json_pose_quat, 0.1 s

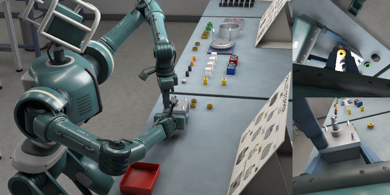R 398 143 26, -4 96 -29, 100 4 0, 84. L 367 141 76, 0 0 -100, -39 92 0, 20. Base. Camera 796 -1417 943, -27 84 -46, 96 27 -7
{"right": {"position": [0.398, 0.143, 0.026], "rotation": [0.430, -0.556, -0.581, -0.411], "gripper": 0.084}, "left": {"position": [0.367, 0.141, 0.076], "rotation": [0.002, 0.199, -0.980, 0.000], "gripper": 0.020}, "base": [0.000, 0.000, 0.000]}

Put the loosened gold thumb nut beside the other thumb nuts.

{"right": {"position": [0.397, 0.143, 0.026], "rotation": [0.430, -0.557, -0.579, -0.413], "gripper": 0.074}, "left": {"position": [0.367, 0.140, 0.077], "rotation": [-0.001, 0.438, -0.899, -0.002], "gripper": 0.000}}
